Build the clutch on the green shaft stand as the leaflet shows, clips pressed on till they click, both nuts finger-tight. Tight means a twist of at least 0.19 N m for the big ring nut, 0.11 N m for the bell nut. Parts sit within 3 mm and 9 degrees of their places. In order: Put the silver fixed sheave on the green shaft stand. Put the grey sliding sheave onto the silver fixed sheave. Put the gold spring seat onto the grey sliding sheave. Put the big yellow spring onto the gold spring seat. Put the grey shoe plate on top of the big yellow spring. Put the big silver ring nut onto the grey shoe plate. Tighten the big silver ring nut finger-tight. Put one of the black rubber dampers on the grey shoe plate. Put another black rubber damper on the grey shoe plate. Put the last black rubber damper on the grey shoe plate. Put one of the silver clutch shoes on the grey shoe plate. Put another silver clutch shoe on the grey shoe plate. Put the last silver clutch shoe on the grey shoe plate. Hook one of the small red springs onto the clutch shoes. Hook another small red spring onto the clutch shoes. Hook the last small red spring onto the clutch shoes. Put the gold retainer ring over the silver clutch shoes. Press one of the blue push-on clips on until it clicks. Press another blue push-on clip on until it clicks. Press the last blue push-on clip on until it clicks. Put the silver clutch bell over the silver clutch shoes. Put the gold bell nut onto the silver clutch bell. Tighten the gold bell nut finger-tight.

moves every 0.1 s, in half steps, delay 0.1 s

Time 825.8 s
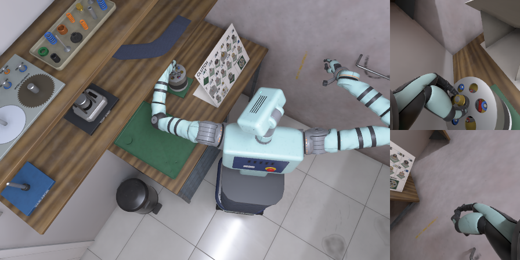C569 R647796436501597526503474597000t528565580i524592602m504534554e687760340 L446841476500600500503500400015t513480604i513441605m505464562e433815383

L501496497500406500500
L502496499501404502500
L502498499501404502500
L502496499500412500500t500498500i500502500
L502496499498446501500t499496500i500507500
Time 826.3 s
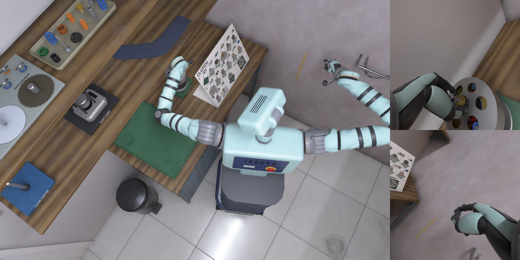C569 R647796436501597526503474597000t528565580i524592602m504534554e687760340 L446841476501600501579500439015t513480604i513442605m505463562e440817393

L501496497498480501500i500504500
Lt500497500i500504500
Lt500497500i500504500
Li500504500
Lt500497500i499500500
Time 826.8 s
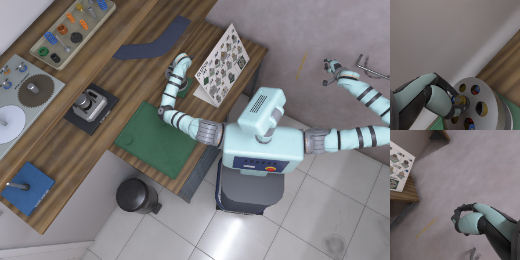C569 R647796436501597526503474597000t528565580i524592602m504534554e687759340 L446841476500600500584500446007t513475604i513447606m505463562e441817395

L502498499t500501500i500501499
Lt500494499i501508498m500500499
Lt502488496i503516495m500500497
L501498497500506500500t502482494i504520493
L501498497500540500500m500500497
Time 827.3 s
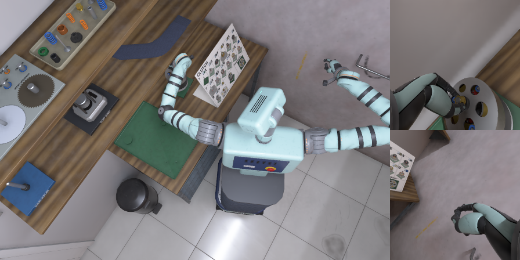C569 R647796436501597526503474597000t528565580i524592602m504534554e687759340 L446841476500600500583500444005t513473604i515449605m505463560e441817394

L502498499500576500500m500500497
L503498498500592500500t504483494e467492447
L502498496500596500500t506483494i497518492m500500497
L502500496500596500500t507484494
L501500497499596498500e492500484
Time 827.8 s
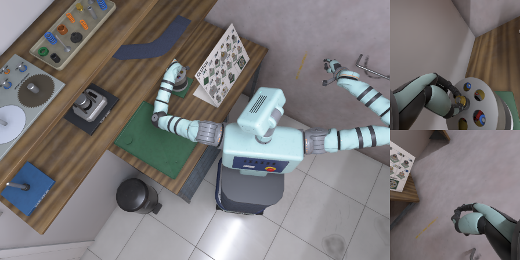C569 R647796436501597526503474597000t528565580i524592602m504534554e687759340 L447841476499600500517500401004t511473604i513449605m505463556e433814383

L499500496501596497500t506484494i503517493m500500498
L499500496501596497500
L501500497500594500500e521500542
L502500496500596500500i504519493m500499498
L502500496500596500500
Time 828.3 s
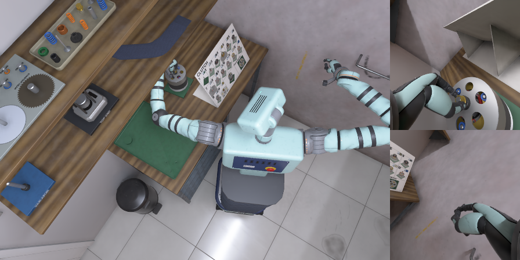C569 R647796436501597526503474597000t528565580i524592602m504534554e687759340 L446841476500600500433500426004t515472604i514449605m505463554e436813390

L502500496500588500500t501484494
L504498495500556500500i498519491
L503498493t506484494i496519491
L500498493498504501500
Lt509483494
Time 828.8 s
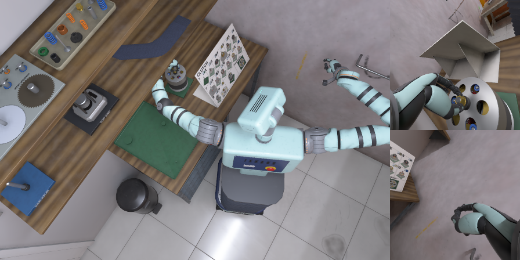C569 R647796436501597526503474597000t528565580i524592602m504534554e687759340 L447841476501600501408501461004t510473603i518451605m505462553e441809400

hold
Lt508487496i499515494
Lt502495499i499505499
Lt499500500i501500500
Lt498501500i501499500
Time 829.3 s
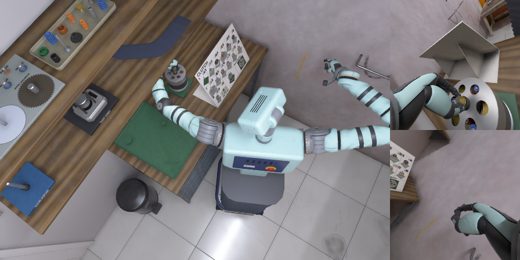C569 R647796436501597526503474597000t528565580i524592602m504534554e687759340 L447841476501600500408501461006t511474604i516449606m505462553e441809400

Lt499502499i501499499
Lt500503499i501499499
Lt501504500i501496500m500500501
Li498495500m500501505
L502496499500494500500t502503501i496495500m500502506
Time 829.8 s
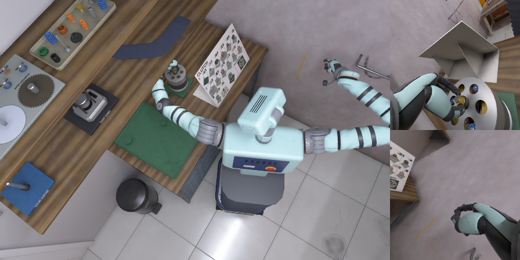C569 R647796436501597526503474597000t528565580i524592602m504534554e687759340 L446841476501600500408501460011t510477603i518445605m505462553e441809400

L502496499500462500500i497498500m500501506
L501498497500428500500i497499500m500500505
L499498496501412502500e469526432
L499496496501408502500t501500500i499500500m500500502
L501496497502408499500m500500501
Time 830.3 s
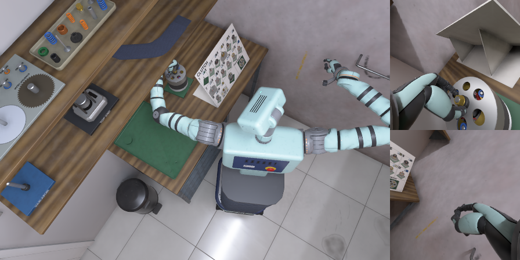C569 R647796436501597526503474597000t528565580i524592602m504534554e687759340 L446842476499600499450499414015t512480604i513441605m505464561e434813386

L502496499502410499500m500500501e485500467
L504496499502410499500
L502496499502408499500
L501498497500408500500e509502521
L501496497501408502500
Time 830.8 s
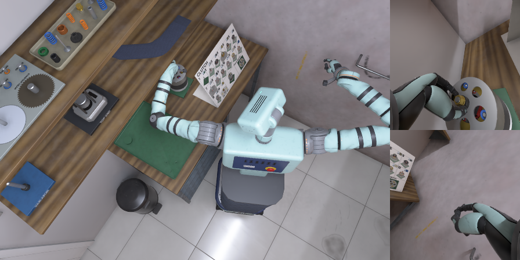C569 R647796436501597526503474597000t528565580i524592602m504534554e687760340 L446842476500600500533499406014t513480604i513441605m505464562e433812384

L502496499501408502500
L500496500500414500500t500498500i500503500
L500496500500446500500t500496500i500505500
Li500505500
Lt500496500i500505500
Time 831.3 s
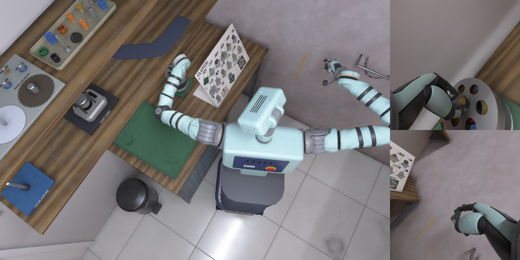C569 R647797436501597526503474597000t528565580i524592602m504534554e687760340 L446841476500600501580500440011t513477604i513445605m505464562e438814393

Li500505500
Lt500497501i500501500
L502498499500506500500t500501500i500503499
L502498499500538500500t500493498i501509497m500500499
L501498497500572500500t501486495i502516494m500500497
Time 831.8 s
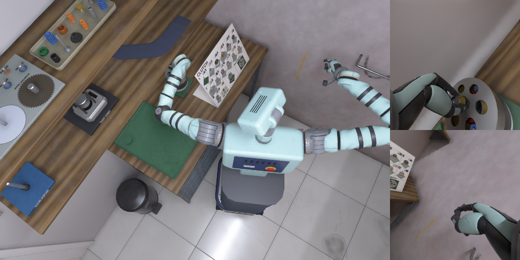C569 R647797436501597526503474597000t528565580i524592602m504534554e687760340 L447841476500600500572500430007t513475604i513448605m505464562e437813391

L499498496500588500500t502482494i504519493
L499498496500592500500i503518493m500500497e479496458
L499498496500592500500i502519493m500500497
L501500497501592497500
L501500497501592497500m500500497e505506504
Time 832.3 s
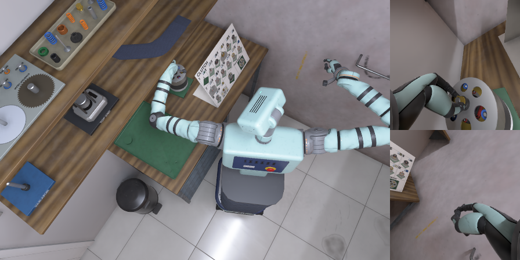C569 R647796436501597526503474597000t528565580i524592602m504534554e687760340 L447841476500600500495500400004t513473604i513449605m506463557e431811382

L499500496500592500500
L499500496500594500500t501485494i503517493m500500497
L498500497500594500500
L499500498500592500500t500486495e536490572
L501500497500586500500t501484494i504519492m500499498
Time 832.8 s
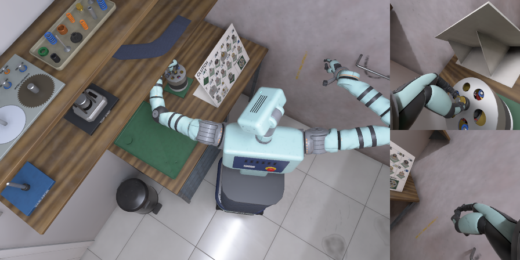C569 R647796436501597526503474597000t528565580i524592602m504534554e687759340 L447841476500600501420501440004t514473604i513449605m506463554e437811394

L501498497500554500500
Lt501483494i502518493
L501498494498502501500t504483494
Lt507483494
L499498498t506487496i498515494
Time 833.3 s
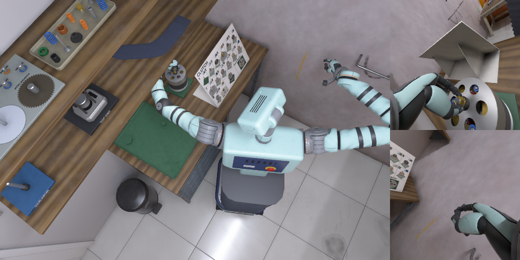C569 R647796436501597526503474597000t528565580i524592602m504534554e687759340 L447841476501600501408501461004t508473603i517451605m506462552e441809400

Lt503495499i501505498
Lt499500500i502501500
Lt499501500i502500500
Lt499501500i501499500
Lt499502499i501498499
Lt501504500i500494500m500501503
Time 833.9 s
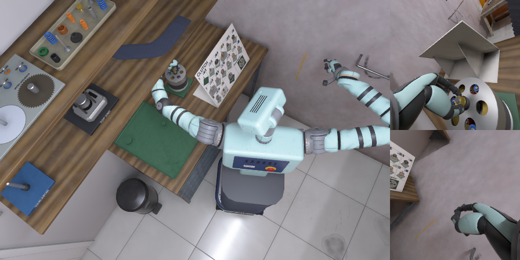C569 R647796436501597526503474597000t528565580i524592602m504534554e687759340 L447841476501600500408501460007t509475604i519449606m506462552e441808400

Lt502504500i497493500m500500505
L501498497500494500500t503503501i495494500m500500506
L501498497500462500500i497498500m500500505
L501496497498426501500t502501501i497500500m500500504
L499496496500408500500m500501504e465518430
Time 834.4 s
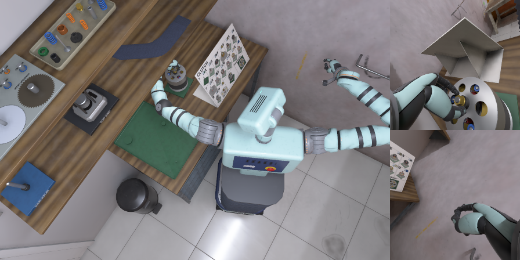C569 R647796436501597526503474597000t528565580i524592602m504534554e687759340 L446842476500600500414500449015t511479604i515442605m506463559e439810397

L501496494502404499500t501500500i498500500
L502496496503404501500e477500451
L502496499503406501500
L503496501502408499500
L503498498502408499500e501496509
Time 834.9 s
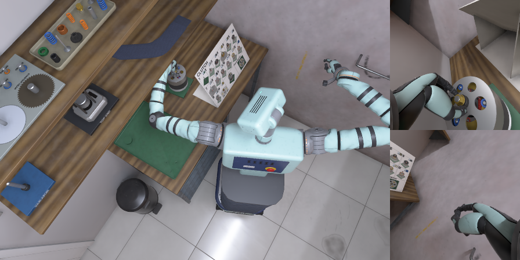C569 R647796436501597526503474597000t528565580i524592602m504534554e687760340 L446842476500600500494500400014t512480605i513442605m506464562e431810382

L502498499500406500500
L499496498500404500500
L501494497501404502500
L502496499501404502500
L502496499500406500500
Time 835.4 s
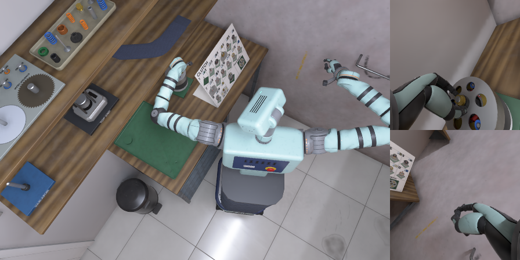C569 R647796436501597526503474597000t528565580i524592602m504534554e687760340 L446842476500600501574500433014t512480605i513442605m506464562e437811393

L502496499498412501500t500497500i500503500
L502496499498446501500t500495500i500505500
L502496499498482501500t500495500i500505500
Lt500495500i500506500
Lt500495500
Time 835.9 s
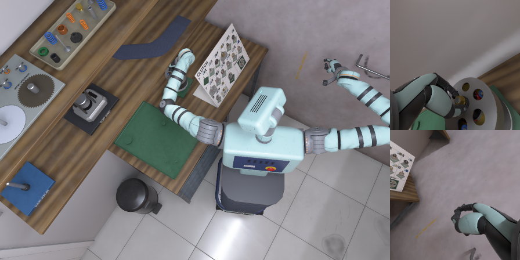C569 R647797436501597526503474597000t528565580i524592602m504534554e687759340 L447841476500600501597500478008t512476605i513445606m506464562e443812401

Lt501494498i501507498m500499499
Lt501487496i502513495m500500498
Lt501484494i503517493m500500497
L501498497500506500500t501484494
L501498497500542500500t501483493i503517493m500500497
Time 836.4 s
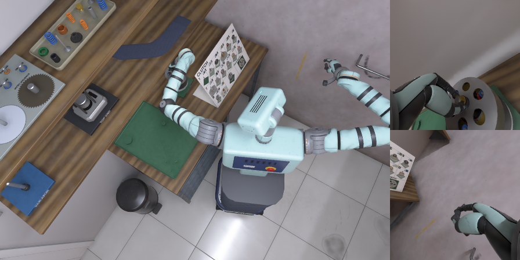C569 R647796436501597526503474597000t528565580i524592602m504534554e687759340 L446842476500600500597500478005t513473604i513448605m506464561e444812401

L501498497500584500500
L499498496500602500500t501484494m500500497
L499498496500606500500
L501498497501608497500
L501498497501608497500m500500497e479498454
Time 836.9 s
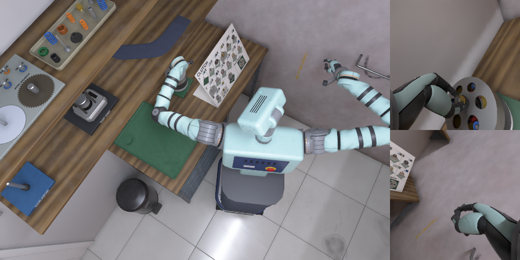C569 R647796436501597526503474597000t528565580i524592602m504534554e687759340 L447842476499600500550500413004t513472604i513448605m506464557e432809385

L501498497502606499500
L501498497502606499500
L501498497500606500500
L501498497500606500500m500499499e526512545
L501498497499606498500
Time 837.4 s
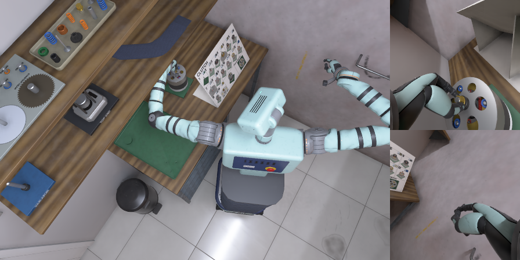C569 R647796436501597526503474597000t528565580i524592602m504534554e687759340 L446842476500600500454500411004t512472604i513448605m506463554e433811386

L501498497500598500500
L501498497502560499500
L501498497500522500500
hold
hold
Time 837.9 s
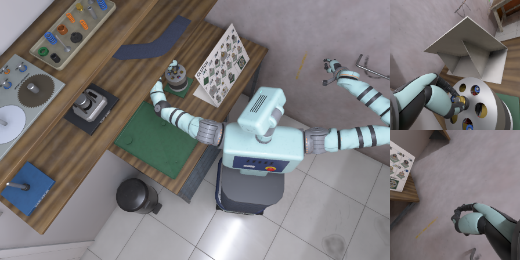C569 R647796436501597526503474597000t528565580i524592602m504534554e687759340 L447842476501600500413501451005t512473604i513448605m506463553e439809397

Lt502488496i502513495
Lt501496499i501504499
Lt500501500i500499500
Lt500501500i500499500
Lt500502500i500498500
Lt500502500i500498500
Lt500503500i500497500
hold
L501496497500492500500i500499500m500500502
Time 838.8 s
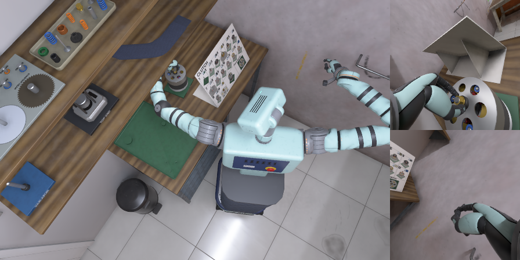C569 R647796436501597526503474597000t528565580i524592602m504534554e687759340 L446842476501600500413501451011t512477604i513444605m506463553e439809397

L501496497500460500500t501502500i500499500m500501505
L501496497500424500500
L501496497501408502500m499500505e468508437
L501496497503406501500i500499500m499500505
L502496499502406499500m500500502
